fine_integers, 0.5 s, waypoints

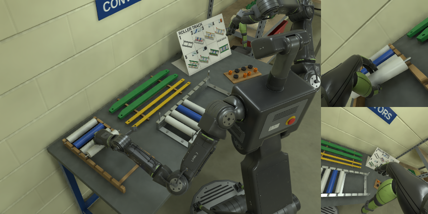R 296 -10 522, 0 0 -100, 100 0 0, 96, tips 15 -12 123, 21 106 124, 4 106 125, -13 107 122, -28 104 102. L 374 635 63, 32 15 -93, -84 -40 -36, 32, tips 15 -22 124, 24 -69 126, 6 -70 125, -9 -41 58, -21 -40 52. Base. Camera -532 752 1156, 65 -31 -70, -43 -90 0
29605,-1007,52164,-22222,-22192,22,9600,1495,-1194,12309,2112,10563,12425,394,10617,12531,-1255,10667,12163,-2815,10435,10223,37432,63491,6316,-23847,15075,-2815,3212,1469,-2250,12404,2393,-6932,12555,645,-6992,12470,-948,-4082,5783,-2129,-4038,5241,0,0,0

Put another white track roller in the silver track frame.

29555,-1061,52172,-22218,-22190,19,9600,1493,-1193,12310,2113,10562,12425,394,10616,12531,-1256,10666,12164,-2816,10434,10224,39609,54088,12639,-22545,17373,-3055,1711,1669,-4250,11903,2264,-5877,12311,608,-6114,12177,-1014,-4357,5542,-2163,-4225,5055,2,-9,-2
